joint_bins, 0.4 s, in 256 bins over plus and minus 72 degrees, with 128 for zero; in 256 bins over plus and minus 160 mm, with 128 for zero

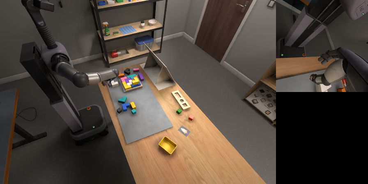R joints 127 68 31 111 -46 -72 -111, 337 -223 929, -1 0 -100, -64 77 1, 39, tips 13 13 105, 20 65 105, 6 65 105, -8 34 56. Torso joints 813. Base. Camera 248 -1102 1820, 26 60 -76, 91 -41 -1

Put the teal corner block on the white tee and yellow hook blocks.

141 151 120 120 119 136 158 123 128 128 128 128 128 128 128 128 128 128 128 128 128 128 128 128
